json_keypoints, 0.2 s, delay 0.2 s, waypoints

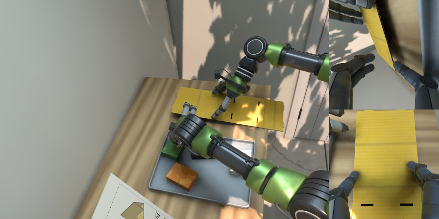R 703 8 39, 49 29 -82, 57 -82 5, 103, tips 0 -59 148, 12 54 150, -12 68 147. L 742 136 58, 64 -68 -36, 19 59 -79, 36, tips 0 27 146, 12 -26 147, -12 -26 147. Base. Camera 219 551 774, 59 -38 -71, -67 -73 -16
{"right": {"points": [644.3, -26.9, 137.8, 668.2, 58.8, 36.4, 738.1, -42.5, 42.1], "thumb": [0.0, -59.4, 148.4], "index": [11.5, 53.9, 149.7], "middle": [-11.5, 67.7, 147.0]}, "left": {"points": [665.7, 217.9, 100.4, 747.6, 152.5, 35.6, 737.2, 119.7, 79.8], "thumb": [0.0, 26.9, 145.6], "index": [11.5, -26.2, 146.7], "middle": [-11.5, -26.2, 146.7]}, "base": [0.0, 0.0, 0.000]}

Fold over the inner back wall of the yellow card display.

{"right": {"points": [644.5, -27.2, 154.0, 672.6, 52.4, 52.9, 734.1, -36.8, 58.0], "thumb": [0.0, -49.5, 149.3], "index": [11.5, 53.8, 149.7], "middle": [-11.5, 53.8, 149.9]}, "left": {"points": [682.0, 189.2, 100.6, 764.1, 124.1, 35.6, 753.8, 91.1, 80.4], "thumb": [0.0, 26.7, 145.2], "index": [11.5, -26.2, 146.2], "middle": [-11.5, -26.2, 146.2]}, "base": [-0.1, 0.2, 0.000]}
